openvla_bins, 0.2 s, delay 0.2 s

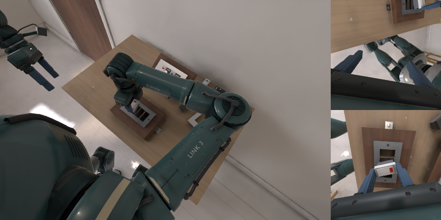R -127 -25 613, -3 45 89, 37 -83 42, 49. L -404 -107 551, 36 68 65, 40 51 -76, 110. Base. Camera 647, 2 -44 -90

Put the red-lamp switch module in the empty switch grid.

124 127 135 127 134 140 90 128 128 128 128 128 128 255 128 128 128
